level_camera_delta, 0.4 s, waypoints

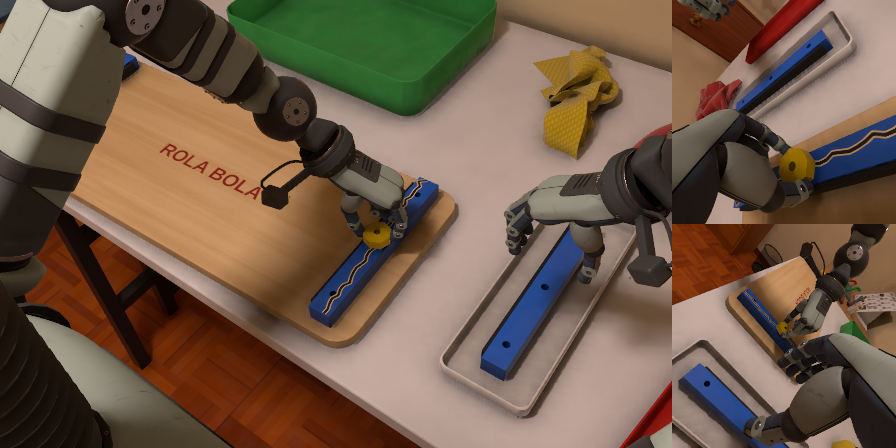R 165 563 439, -1 100 0, -80 -1 60, 58, tips 13 4 105, 18 75 105, 3 75 105, -10 75 102. L -6 665 572, 0 100 0, -98 0 21, 17, tips 12 -19 104, 13 -59 105, 6 -37 53, -8 -36 47. Base. Camera 1485, -6 75 66, 100 8 0

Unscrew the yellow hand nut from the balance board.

R500500501500500500501t500499500i500499500m500500500r500499500 L500497500500500500485t502486497i501513497m500500500r500500500 B500500500
